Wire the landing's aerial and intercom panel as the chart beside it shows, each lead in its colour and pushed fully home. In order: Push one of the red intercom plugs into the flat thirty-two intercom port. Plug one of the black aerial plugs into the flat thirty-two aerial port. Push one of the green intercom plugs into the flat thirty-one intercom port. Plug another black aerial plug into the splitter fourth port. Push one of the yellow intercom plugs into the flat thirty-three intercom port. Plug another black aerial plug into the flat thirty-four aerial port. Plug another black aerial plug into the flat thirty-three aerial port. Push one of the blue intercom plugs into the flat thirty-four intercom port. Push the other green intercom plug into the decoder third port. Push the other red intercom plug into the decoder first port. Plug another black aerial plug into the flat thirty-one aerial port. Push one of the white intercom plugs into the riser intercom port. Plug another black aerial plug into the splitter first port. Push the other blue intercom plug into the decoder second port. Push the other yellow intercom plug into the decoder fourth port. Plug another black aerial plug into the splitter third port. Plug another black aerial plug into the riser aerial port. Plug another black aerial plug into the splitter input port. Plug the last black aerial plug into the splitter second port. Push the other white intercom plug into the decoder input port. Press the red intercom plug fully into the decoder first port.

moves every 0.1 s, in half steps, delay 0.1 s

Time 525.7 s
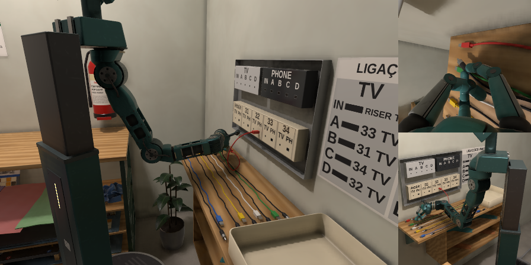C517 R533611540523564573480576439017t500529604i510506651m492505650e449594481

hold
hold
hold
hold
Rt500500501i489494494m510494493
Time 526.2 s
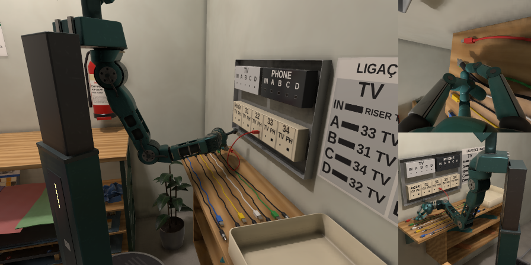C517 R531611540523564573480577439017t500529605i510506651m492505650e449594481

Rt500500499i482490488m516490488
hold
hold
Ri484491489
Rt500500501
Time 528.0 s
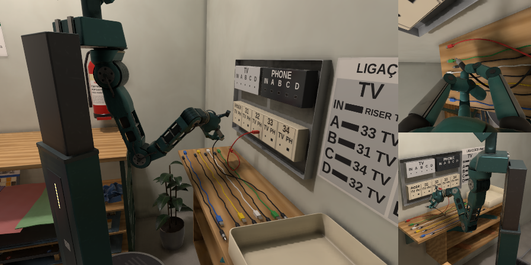C517 R526585509550576541458563434016t500529605i509505650m492505650e442597476

R537440420498550487500
R544446429500550487500
R552454443503546488500
R556464458504542489500
R554476475504534492500
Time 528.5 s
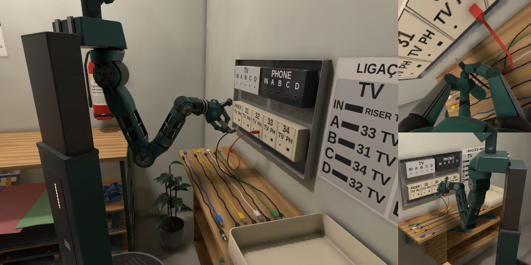C517 R538571490570570515441568457016t500529605i509505650m492504650e448595476

R543486488502524496500
R525492496500512497500
hold
R501500502
hold
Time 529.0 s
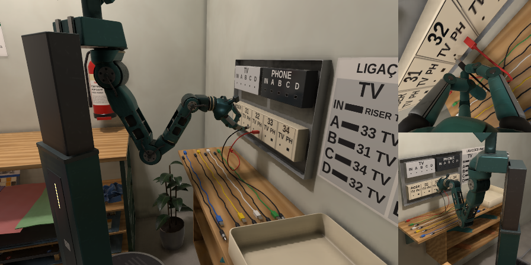C517 R546568487574567505438571467015t500529605i508505650m492504650e451593478

hold
R503500500498502507500
R506500501497502512500
R508500501496502515500
R508502501495502516500
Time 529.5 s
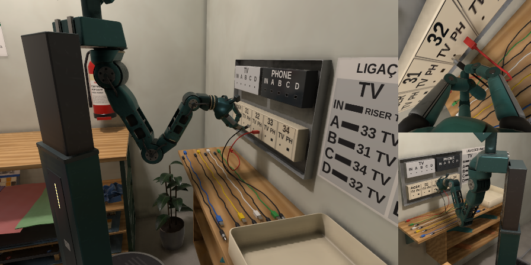C517 R546568487570571503433567467014t500529605i507504650m493504649e456591478

R507502500495502516500
R506502501496502515500
R503500500497500510500
R501500502
hold
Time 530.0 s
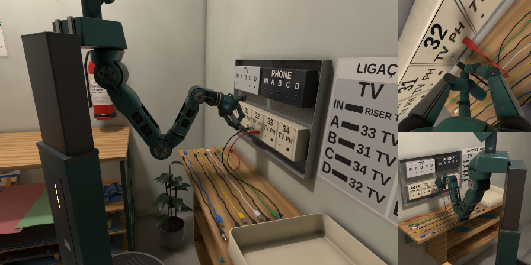C517 R548569487561579500426557465014t500529605i507504649m493504649e462588479

hold
R500498500499504506500
R498498501497508512500
R500498503496510515500
R500498503496510515500
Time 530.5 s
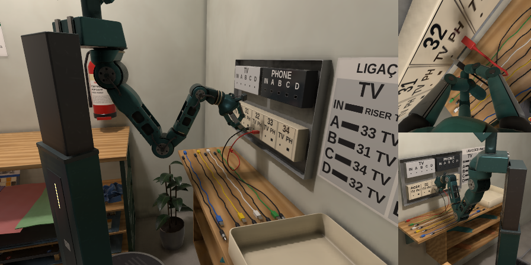C517 R547569487556582497421553467014t500529605i507504649m493504649e466585481

R501496502496510515500
R500496500496508515500
R498498501497506510500
hold
hold
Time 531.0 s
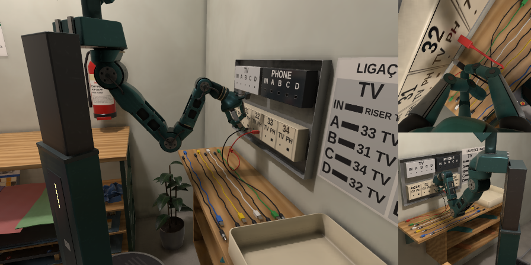C517 R547568487546588491414543472014t500529605i507504649m493504649e471581484

hold
R504500499499500506500
R508500501498502511500
R510498503497502510500
R506500505
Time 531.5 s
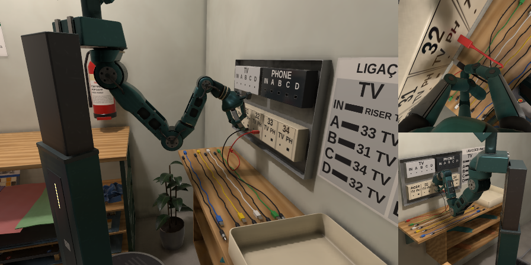C517 R548568487542590490412538473014t500529605i507504649m493504649e474579484

R507498502
R507498502
R508498501
R510500503
R510500503
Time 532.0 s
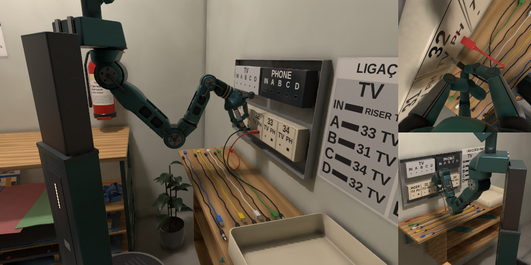C517 R550568488541591489411537472014t500529605i507504649m493504649e475578485

hold
R507500502
hold
hold
R510500503
R515500504
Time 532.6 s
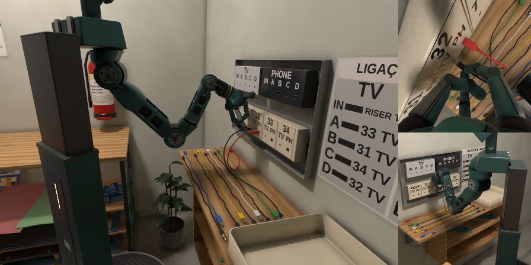C517 R550568488541591489411537472014t500529605i507504649m493504649e475578485

R518500504
R521500504
R522502506
R520500507
R520500507
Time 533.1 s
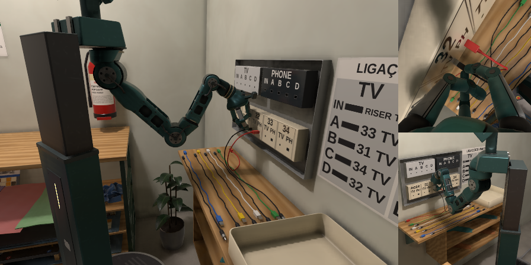C517 R552568488540591489411536473014t500529605i507504650m493504649e476577485

hold
hold
hold
R512502503
R507500502
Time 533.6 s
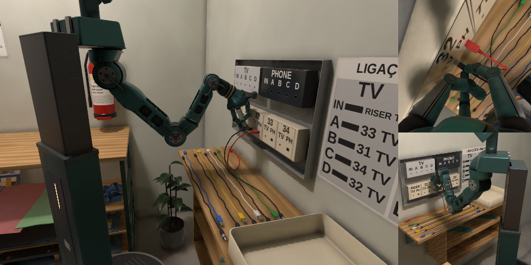C517 R552568488540591489411536473015t500529605i508504650m493504649e476577485

R500502500
R496502501
R494502499
R496500501
hold
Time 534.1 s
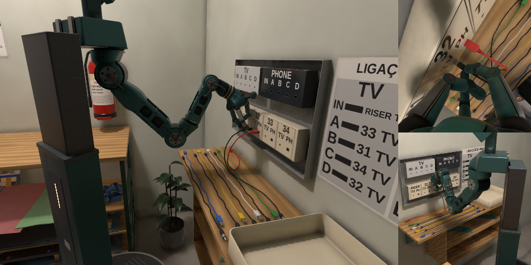C517 R552568488541590489411537472014t500529605i507504649m493504649e476578485

hold
Ri502501498m497502499
Rt500500499i509505499m491505499
hold
Ri510506500m489506501
Rt500500501i505503503m495503503
